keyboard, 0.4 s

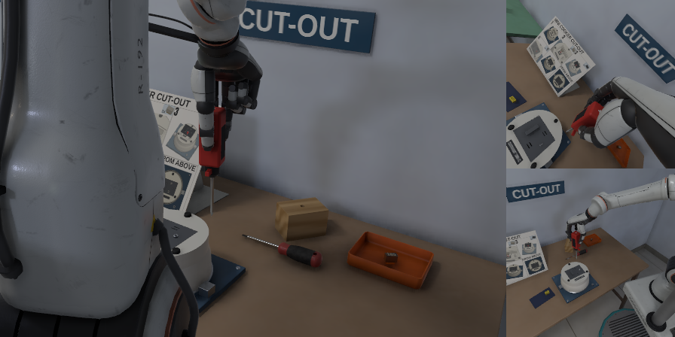R -58 290 827, 0 100 0, 15 0 99, 36, tips 25 37 176, 33 95 178, 8 94 178, -14 61 80, -31 60 72. Base. Camera 590, 2 39 92, 100 -5 0

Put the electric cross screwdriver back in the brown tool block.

> d70 f9 w58 q5 x15 thumb -1 0 0 index 1 0 -1
